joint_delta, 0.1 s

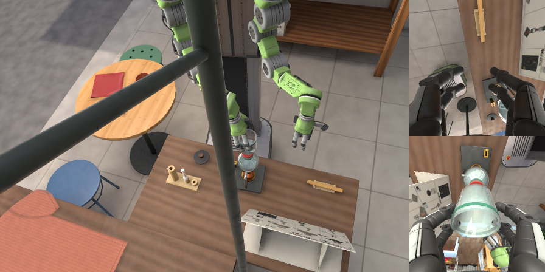R joints -32 11 66 39 145 135 -13, 501 142 1086, 0 30 -95, -100 0 0, 68, tips 19 -44 146, 18 40 146, -18 37 146, -18 -41 146. L joints 30 -29 68 76 135 136 -98, 419 367 976, 15 -2 -99, 93 -33 15, 47, tips 18 31 146, 18 -32 146, -18 -32 146, -18 32 147. Torso joints 803. Base. Camera 1244 255 2273, -52 -21 -83, -18 98 -13

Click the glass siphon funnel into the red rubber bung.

R501495490508508487506485t500525495i502461488m502462488r502541488 L500500500500500500500499t500500500i500500500m500501500r500500500 B500500500
